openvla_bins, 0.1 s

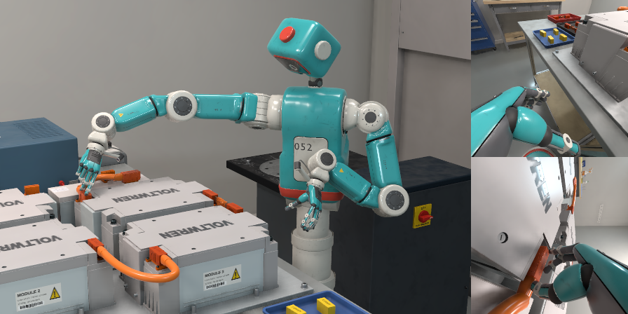R -372 75 1913, -46 88 14, 22 26 -94, 31, tips 9 12 82, 15 69 82, 4 38 83, -6 27 43, -14 26 39. L 150 148 1925, -72 69 2, -46 -51 73, 63, tips 10 8 81, 14 -69 82, 3 -70 83, -8 -70 80, -19 -69 68. Camera 1588, 0 -96 -27

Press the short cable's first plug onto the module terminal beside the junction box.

128 129 128 128 128 128 67 129 135 125 128 123 129 128 124 126 128 128 128 128 128 128 128 128 128 128 128 128 255 128 128 128 128 128 128 128 128 128 128 128 128 128 128 128
